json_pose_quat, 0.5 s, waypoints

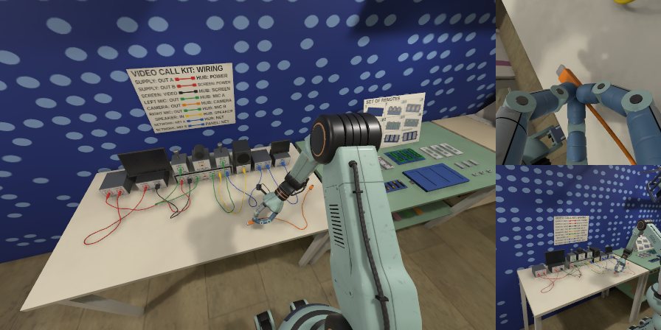R 392 67 51, -16 70 -70, 16 -68 -72, 1, tips 0 -10 147, 7 3 142, -7 2 143. Base. Head -14 44. Camera 52 190 731, 70 -17 -69, -24 -97 0
{"arm": {"position": [0.392, 0.067, 0.051], "rotation": [0.386, -0.915, -0.106, 0.045], "gripper": 0.001, "thumb": [0.000, -0.010, 0.147], "index": [0.007, 0.003, 0.142], "middle": [-0.007, 0.002, 0.143]}, "base": [0.000, 0.000, 0.000], "head": [-0.244, 0.767]}

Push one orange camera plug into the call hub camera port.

{"arm": {"position": [0.409, 0.210, 0.072], "rotation": [0.266, -0.960, 0.084, 0.027], "gripper": 0.000, "thumb": [0.000, -0.009, 0.146], "index": [-0.001, 0.000, 0.137], "middle": [0.001, 0.001, 0.139]}}
